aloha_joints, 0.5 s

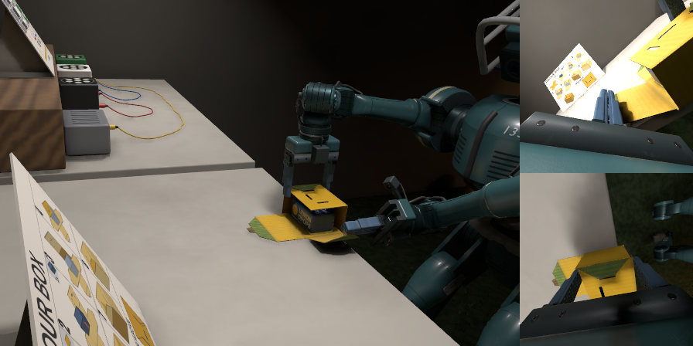R joints 95 19 -80 72 90 -102 -37, 540 -92 65, 0 0 -100, -100 -1 0, 89. L joints 102 20 -129 120 -3 -97 -110, 535 78 54, 100 0 0, 0 -56 -83, 0. Torso joints 257. Base. Camera 1059 760 474, -40 -85 -36, -92 39 9
[1.777, 0.354, -2.252, 2.091, -0.057, -1.684, -1.919, 0.00, 1.651, 0.340, -1.398, 1.261, 1.580, -1.784, -0.649, 0.80, 0.257, 0.000, 0.000, 0.000]

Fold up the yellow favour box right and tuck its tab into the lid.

[1.755, 0.362, -2.241, 2.087, -0.074, -1.690, -2.008, 0.10, 1.651, 0.340, -1.397, 1.261, 1.580, -1.784, -0.645, 0.79, 0.257, 0.000, 0.000, 0.000]
